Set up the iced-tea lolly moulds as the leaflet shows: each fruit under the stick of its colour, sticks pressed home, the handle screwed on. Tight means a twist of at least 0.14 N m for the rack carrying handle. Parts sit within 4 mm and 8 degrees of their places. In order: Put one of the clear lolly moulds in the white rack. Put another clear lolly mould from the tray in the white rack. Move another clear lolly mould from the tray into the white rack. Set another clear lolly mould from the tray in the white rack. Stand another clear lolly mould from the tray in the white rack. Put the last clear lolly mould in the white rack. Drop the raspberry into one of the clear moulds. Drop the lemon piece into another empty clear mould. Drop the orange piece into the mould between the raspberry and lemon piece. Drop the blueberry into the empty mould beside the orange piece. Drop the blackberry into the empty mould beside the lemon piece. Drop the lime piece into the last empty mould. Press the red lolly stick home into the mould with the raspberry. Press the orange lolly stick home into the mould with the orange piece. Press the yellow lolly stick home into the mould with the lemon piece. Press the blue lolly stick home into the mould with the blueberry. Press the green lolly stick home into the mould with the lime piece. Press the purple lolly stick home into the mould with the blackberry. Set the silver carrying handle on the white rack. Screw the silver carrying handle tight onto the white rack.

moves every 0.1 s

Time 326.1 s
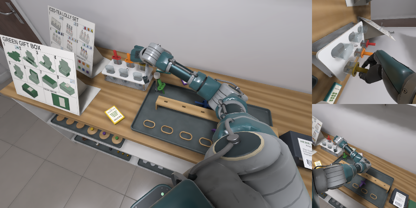C555 R481618405522567571405499530005t515532624i516560626m507545563r490543557l478541552e560597320 E466554

hold
hold
R500500499
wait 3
R500501498
hold
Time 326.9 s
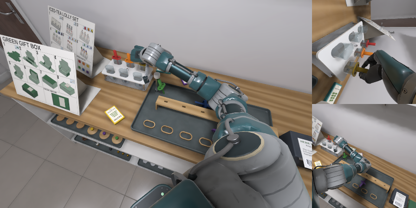C555 R481618405522567571405499530005t515532624i516560626m507545563r490543557l478541552e561597320 E466554

R500502498t501508498i501491497
Rt502510497i502489497r500500499l500500499
R500503498t502512497i502488496
Rt502514496i502486495
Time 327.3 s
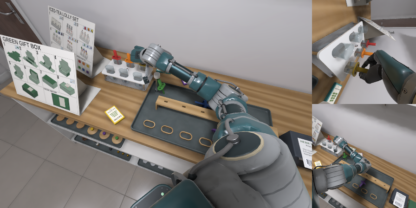C555 R481618405522567571405499530005t515532624i516560626m507545563r490543556l478541551e561597320 E466554

R500504499t503515495i503485494
R500505499t503517495i503483494
R500505499
R500506498
R500506499499500499500
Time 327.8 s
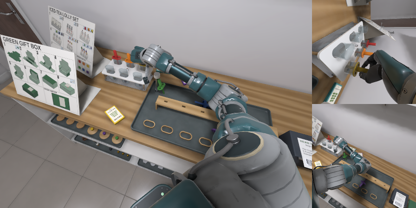C554 R481619406522567571405499530004t514533624i516560626m507545563r490543556l478541551e560597321 E466554

hold
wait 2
R500504498
R500503498
R500502498
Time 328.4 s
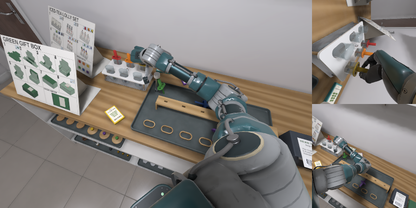C554 R480618406522567571405499530004t514533624i516560626m507545563r490543556l478541551e560597321 E466554

R500500498
R499499498
R499498498
R499497497
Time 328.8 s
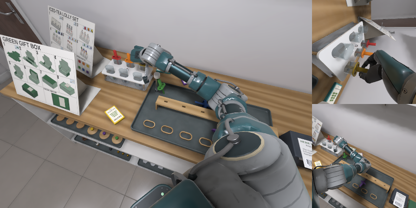C555 R480618405522567571405500530004t515533624i516560626m507545563r490543556l478541551e560597321 E466554

R499496498
Rt502511496i501488496
Rt502507498i501493498
hold
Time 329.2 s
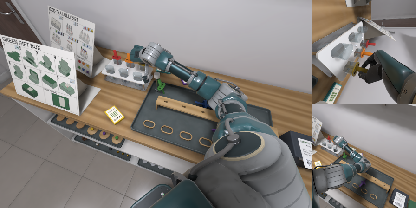C555 R480617405522567571405500530005t516532624i516560626m507545563r490543556l478541551e560597321 E466554

Rt501507498
R500499498
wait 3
R500501499
hold
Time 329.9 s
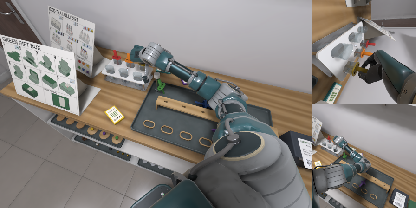C555 R480617405522567571405500530005t517532624i516560626m507545563r490543556l478541551e560597320 E466554

R500502498
R500501498
hold
Rt500509498i501490497
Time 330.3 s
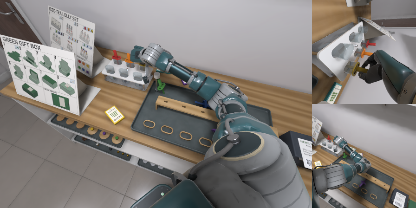C555 R480618405522567571405500530005t516532624i516560626m507545563r490543556l478541551e560597320 E466554

Rt500511497i502488496
Rt500513496i502487495
Rt501514496i502485495
Rt501507498i501493498
